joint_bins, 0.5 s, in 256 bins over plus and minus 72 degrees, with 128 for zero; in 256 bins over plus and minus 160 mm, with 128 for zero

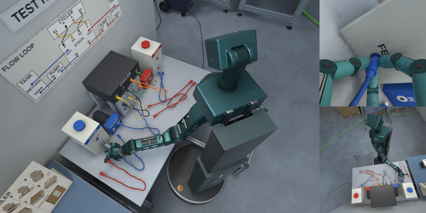R joints -81 20 72 3 -39 80, 257 584 864, 71 58 -39, 70 -54 46, 17, tips 0 -15 149, 17 10 149, -14 8 150. Torso joints 685. Base. Camera -275 332 2055, 49 -13 -86, -36 -93 -6

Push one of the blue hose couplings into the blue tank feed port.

127 127 130 126 127 130 0 128 130 127 127 128 128 130 127 128 128 128 128 128
